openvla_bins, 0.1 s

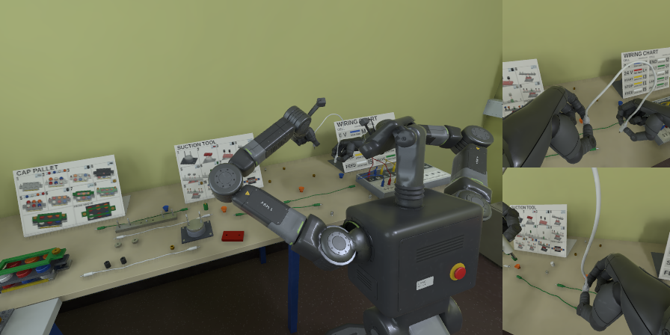R 355 -31 1041, -58 79 20, -27 -42 87, 1, tips 18 34 106, 18 56 108, 7 44 66, -10 41 58, -21 40 53. L 251 -93 971, 64 58 50, 28 43 -86, 2, tips 18 -34 107, 18 -56 108, 7 -45 63, -10 -43 56, -22 -42 51. Base. Camera 1496, -6 -89 -46

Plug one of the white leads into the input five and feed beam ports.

129 128 126 128 128 128 0 128 128 128 128 128 128 128 128 127 128 128 128 128 128 127 129 130 128 128 129 127 0 128 128 128 128 128 128 128 128 128 128 128 128 128 128 128 128 128 128
